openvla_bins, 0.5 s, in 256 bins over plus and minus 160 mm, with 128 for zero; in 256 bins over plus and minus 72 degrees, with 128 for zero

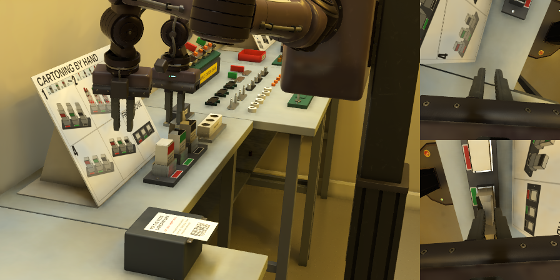R -87 -57 1679, -5 95 32, -96 -13 24, 15. L -176 -32 1397, -5 88 48, 100 7 -3, 15. Base. Camera 612, 6 -95 -32

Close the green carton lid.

137 138 129 135 121 151 36 128 128 128 128 128 128 36 128 128 128
